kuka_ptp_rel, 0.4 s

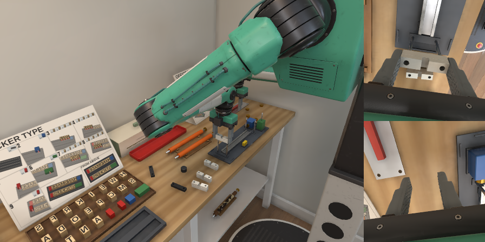R joints 11 32 -29 103 33 -97 122, 478 -270 93, 0 -1 -100, -100 1 0, 39. L joints 49 26 -95 113 47 -85 1, 354 42 105, -1 1 -100, -100 0 1, 64. Torso joints 850. Base. Camera -131 801 694, 60 -63 -49, -74 -67 -5

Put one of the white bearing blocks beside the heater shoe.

L: PTP_REL {A1 -0.30, A2 0.05, A3 -0.23, A4 -0.56, A5 -0.54, A6 0.60, A7 -0.23}
L: GRIP(52.0)
